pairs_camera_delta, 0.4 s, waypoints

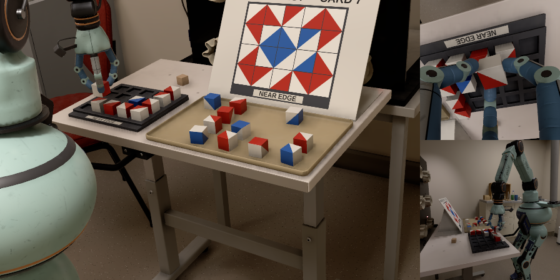R -280 -143 1444, 10 89 45, -21 -42 88, 35, tips 0 -25 147, 22 13 147, -22 13 147. Base. Camera 1312, -9 -89 -45

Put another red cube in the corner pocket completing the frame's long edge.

position x=-49 y=+0 z=+46 rotation rx=+0.2 ry=+1.2 rz=+0.8 grip=-15 thumb thumb_x=+0 thumb_y=+4 thumb_z=-1 index index_x=-5 index_y=-4 index_z=-2 middle middle_x=+5 middle_y=-3 middle_z=-1 | base forward=+0 left=+0 turn_left=+0.0
